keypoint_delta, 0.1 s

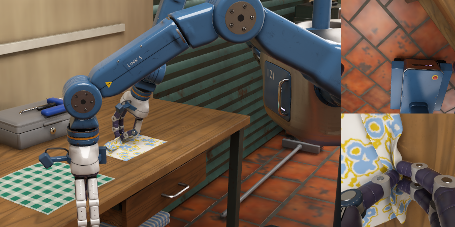R -138 534 1543, -37 89 25, -74 -45 50, 0, tips 0 -7 146, 12 6 148, -12 5 148. L -160 497 964, 0 100 0, -22 0 98, 126, tips 0 75 145, 12 -74 147, -12 -74 147. Camera 567, 0 29 96, 100 -1 0

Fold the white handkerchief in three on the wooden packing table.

R497497503514506489513509490t500508497i500494497m500493497 L500500500499500500499500500
